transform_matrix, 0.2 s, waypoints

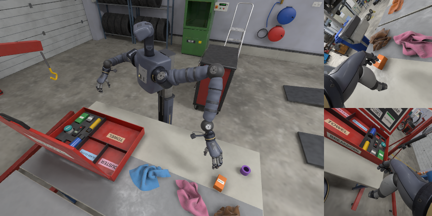R 365 -280 183, 0 0 -100, 92 39 0, 79, tips 15 -1 124, 21 94 126, 4 94 125, -13 95 122, -27 93 108. L 94 728 130, 1 6 -100, -25 -97 -6, 79, tips 14 0 124, 21 -94 126, 4 -94 125, -13 -94 122, -28 -95 107. Base. Camera 607 938 982, -43 -60 -67, -82 58 1
right matrix: -0.389 0.921 -0.002 0.365 0.921 0.389 0.001 -0.280 0.002 -0.002 -1.000 0.183; gripper: 0.079; thumb: 0.015 -0.001 0.124; index: 0.021 0.094 0.126; middle: 0.004 0.094 0.125; ring: -0.013 0.095 0.122; little: -0.027 0.093 0.108
left matrix: 0.968 -0.249 0.006 0.094 -0.249 -0.966 0.062 0.728 -0.009 -0.061 -0.998 0.130; gripper: 0.079; thumb: 0.014 0.000 0.124; index: 0.021 -0.094 0.126; middle: 0.004 -0.094 0.125; ring: -0.013 -0.094 0.122; little: -0.028 -0.095 0.107
base: 0.000 0.000 0.000

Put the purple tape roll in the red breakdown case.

right matrix: -0.389 0.921 -0.003 0.365 0.921 0.389 0.000 -0.280 0.001 -0.002 -1.000 0.183; gripper: 0.080; thumb: 0.015 0.000 0.124; little: -0.028 0.096 0.107
left matrix: 0.990 -0.138 -0.002 0.059 -0.138 -0.988 0.071 0.762 -0.012 -0.070 -0.997 0.129; gripper: 0.080; thumb: 0.015 0.000 0.124; ring: -0.012 -0.094 0.122; little: -0.027 -0.095 0.107
